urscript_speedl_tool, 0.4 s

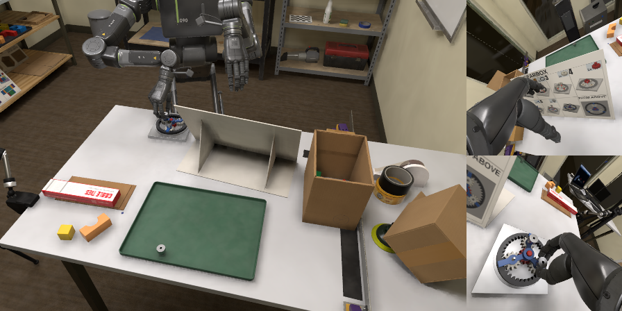R -271 807 1139, 1 100 0, -44 0 -90, 19, tips 15 29 124, 24 63 126, 6 63 125, -10 43 56, -21 42 51. L 2 566 1010, 0 100 0, -17 0 98, 96, tips 15 12 123, 21 -106 124, 4 -106 125, -13 -107 122, -28 -104 102. Base. Camera 871, 1 67 74, 100 -2 0

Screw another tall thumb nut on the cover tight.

speedl(in_tool([-0.002, -0.001, 0.000, 0.02, -0.02, -2.05]), a=5) # right
rq_move(181) # right
set_thumb([-0.002, -0.011, 0.001]) # right
set_index([0.000, 0.012, 0.000]) # right
set_middle([0.000, 0.011, 0.000]) # right
set_ring([0.000, 0.000, 0.000]) # right
set_little([0.000, 0.000, 0.000]) # right
speedl(in_tool([0.003, 0.000, 0.000, 0.00, 0.00, 0.00]), a=5) # left
rq_move(0) # left
set_thumb([0.000, 0.000, 0.000]) # left
set_index([0.000, 0.000, 0.000]) # left
set_middle([0.000, 0.000, 0.000]) # left
set_ring([0.000, 0.000, 0.000]) # left
set_little([0.000, 0.000, 0.000]) # left
set_base([0.000, 0.000, 0.000])
